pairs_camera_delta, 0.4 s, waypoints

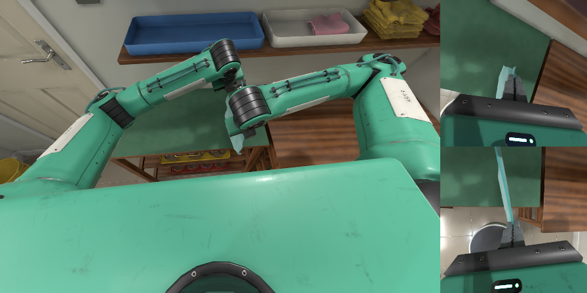R 84 -60 522, 11 10 99, 95 -32 -7, 3. L 31 -240 612, 8 0 100, 95 -32 -7, 3. Base. Camera 1468, 0 -45 -90

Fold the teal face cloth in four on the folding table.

R: position x=-2 y=+0 z=+0 rotation rx=+0.0 ry=+0.0 rz=-0.1 grip=-2 | L: position x=-2 y=+0 z=+0 rotation rx=+0.2 ry=-0.2 rz=-0.1 grip=-2 | base forward=-1 left=-39 turn_left=+0.0
